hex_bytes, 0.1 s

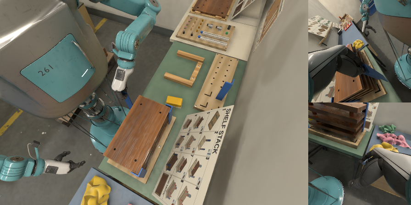R -422 754 98, 11 87 49, 87 16 -48, 49, tips 15 4 124, 15 92 126, 6 43 72. L -169 584 344, 0 100 0, 36 0 93, 0, tips 16 -38 124, 22 -53 125, 4 -53 126. Base. Camera 808, -6 89 45, 100 6 0

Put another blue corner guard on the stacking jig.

8008008008008008007EB8008008008008008008008008008186FF80F81080B82BFFF800800800800800800800800800800800800
